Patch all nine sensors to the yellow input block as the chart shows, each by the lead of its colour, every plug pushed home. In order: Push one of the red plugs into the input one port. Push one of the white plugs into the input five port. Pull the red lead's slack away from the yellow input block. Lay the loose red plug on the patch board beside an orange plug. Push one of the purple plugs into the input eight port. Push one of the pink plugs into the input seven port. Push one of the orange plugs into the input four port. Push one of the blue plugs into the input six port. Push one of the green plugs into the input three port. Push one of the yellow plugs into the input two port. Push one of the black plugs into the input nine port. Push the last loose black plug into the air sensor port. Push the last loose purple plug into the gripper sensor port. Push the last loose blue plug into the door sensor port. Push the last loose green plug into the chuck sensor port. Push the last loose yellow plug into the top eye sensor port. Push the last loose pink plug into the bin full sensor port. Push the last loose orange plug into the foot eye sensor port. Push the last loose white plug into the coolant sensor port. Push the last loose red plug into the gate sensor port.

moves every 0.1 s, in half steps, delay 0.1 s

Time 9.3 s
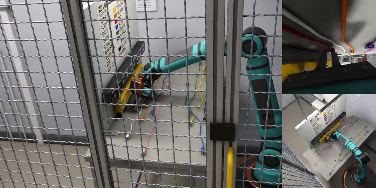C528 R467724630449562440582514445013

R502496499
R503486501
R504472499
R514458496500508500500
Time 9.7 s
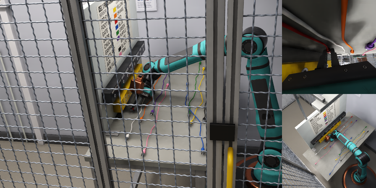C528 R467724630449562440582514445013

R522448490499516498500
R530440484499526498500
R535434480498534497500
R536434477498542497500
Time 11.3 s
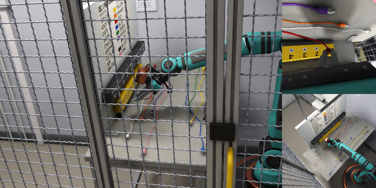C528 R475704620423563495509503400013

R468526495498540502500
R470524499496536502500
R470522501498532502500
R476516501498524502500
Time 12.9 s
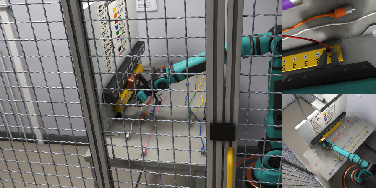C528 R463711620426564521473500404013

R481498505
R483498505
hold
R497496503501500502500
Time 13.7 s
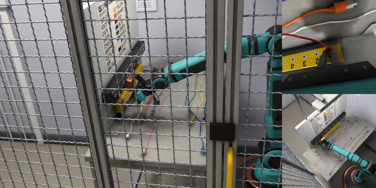C528 R461711620426564520473500404013

hold
hold
hold
hold
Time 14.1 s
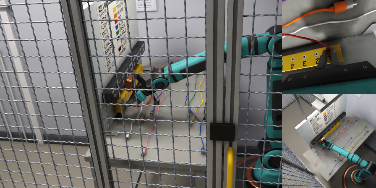C528 R461711620426564521473500404013

R502496501500500500514
hold
R508486500
R516474500
R530460512500510500500
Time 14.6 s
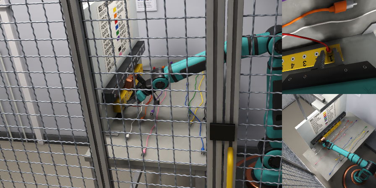C528 R461710620426564521473500404027

R544452531499522498500
R556448557499534498500
R567450579499544498500
R576454600500550500500
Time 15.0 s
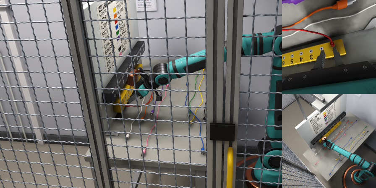C528 R468703626429565529462500407027

R580460615500552500500
R581466627500552500500
R581474636499552498500
R575484641499554498500
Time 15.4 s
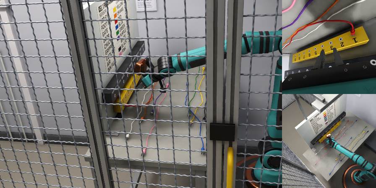C528 R480698644440565547438499421027

R571490644500554497500
R566498645500554497500
R560506647500552497500
R553514648498552499500
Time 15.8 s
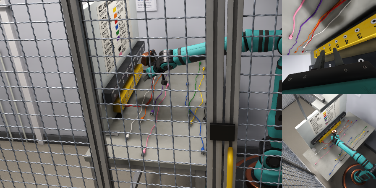C528 R490696664454566559421499439027

R544522648499552497500
R536530649499554497500
R530536647499554497500
R523542646501554498500
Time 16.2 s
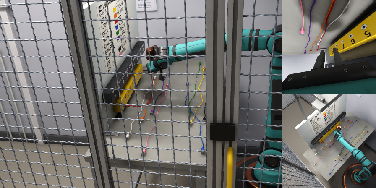C528 R497699687473567569407499464027

R520548642500552500500
R514554632500552500500
R510558621500552500500
R506558601500548498500
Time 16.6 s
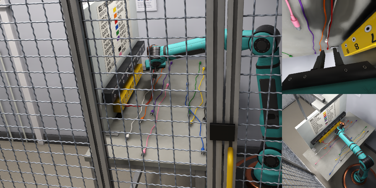C528 R500707710494568573400499492027

R504556578500540498500
R503540548500528498500
R503522524500514500500
hold
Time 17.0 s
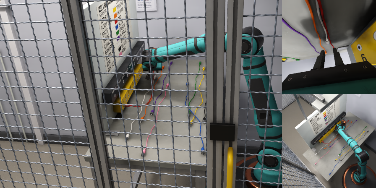C528 R501716724511569572401500516027

hold
hold
hold
hold
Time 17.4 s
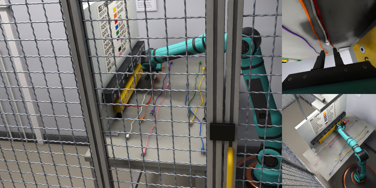C528 R501717725513569572402500518027

R500496498
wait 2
R502512498500502500500
R502528498502504500500
R502536498
R502536498
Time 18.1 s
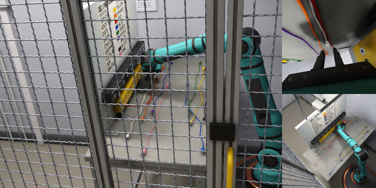C528 R501719725514568572402500519027

R504526497
R502516498
hold
R502502500
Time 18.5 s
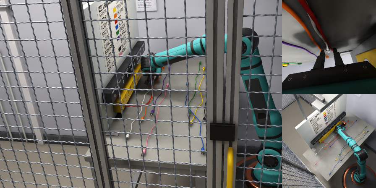C528 R501724725514568572402500520027

hold
R502498500500500500473
hold
hold
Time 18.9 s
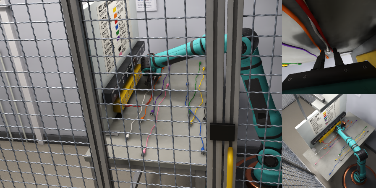C528 R501725725514568572402500520014

hold
R502492500
R502480500
R501468496500496500500
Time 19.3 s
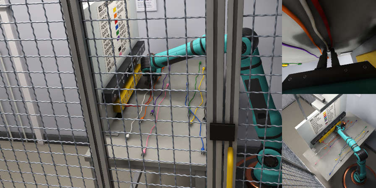C528 R501724725514568572402500520013

R502458487500488500500
R500454478500478500500
R498452468500470502500
R494454460500462502500
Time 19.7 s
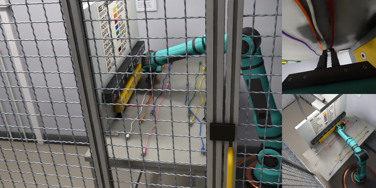C528 R501718723509568573401500513013

R491456451500456502500
R489462442500450500500
R485466436500448500500
R484474430500448500500
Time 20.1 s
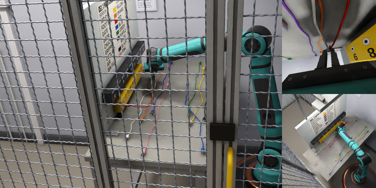C528 R499712716494568573400500492013

R479478426500448502500
R477484423498448501500
R477486420499448502500
R474490417499448502500
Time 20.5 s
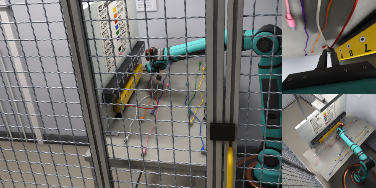C528 R496709704471568567408500461013

R471494416499448502500
R469496416499448502500
R470500418500448500500
R468504420500448500500
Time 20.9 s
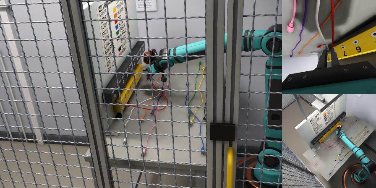C528 R491708692455568558421500439013

R467504423500448500500
R467506426499448501500
R466508432498448501500
R467508437498450501500
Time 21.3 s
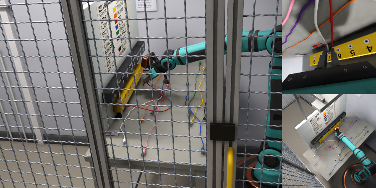C528 R486709679441568543441501419013

R469508446497452499500
R471506454498458501500
R472504462498464501500
R479502474500474500500
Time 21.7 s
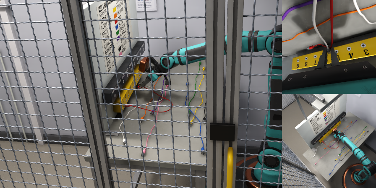C528 R481711670432568526464500407013

R487500485500484500500
hold
hold
hold
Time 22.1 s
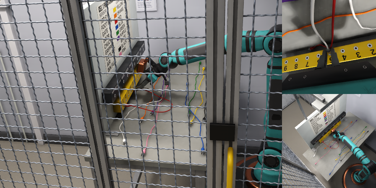C528 R478711667429568518476500403013

hold
R494496501
R489496505500498502500
R483498506
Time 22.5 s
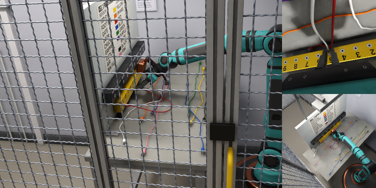C528 R478711667429568518476500403013

R481498507
R481500505
R481500505500500502500
R481500505
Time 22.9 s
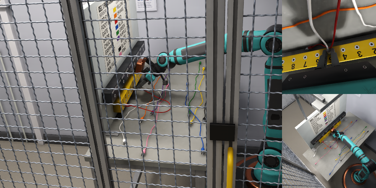C528 R475711668429568517477500403013

R481500505
R482500504
hold
R498498500
